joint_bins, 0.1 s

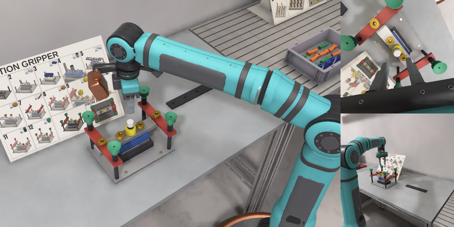R joints -29 -4 93 0 91 -37, 542 265 216, 0 0 -100, -91 41 0, 38. Base. Camera -172 696 1031, 54 -45 -72, -60 -80 4

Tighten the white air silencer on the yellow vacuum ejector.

128 128 129 128 128 118 88 128 128 128
